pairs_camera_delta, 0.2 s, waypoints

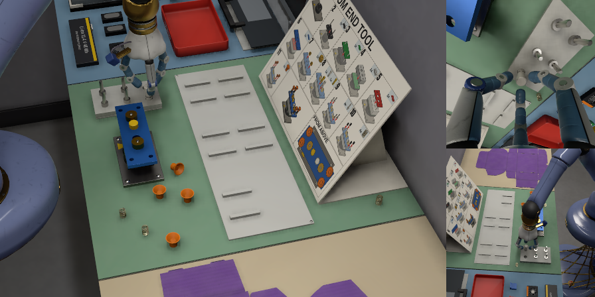R -167 -145 1655, 0 72 69, -29 -66 69, 30, tips 0 -23 146, 20 11 146, -20 11 146. Base. Camera 1092, 0 -73 -69

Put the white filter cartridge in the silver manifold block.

position x=-1 y=+2 z=+2 rotation rx=+0.1 ry=+0.1 rz=-0.1 thumb thumb_x=+0 thumb_y=+0 thumb_z=+0 index index_x=+0 index_y=+0 index_z=+0 middle middle_x=+0 middle_y=+0 middle_z=+0 | base forward=+0 left=+0 turn_left=+0.0
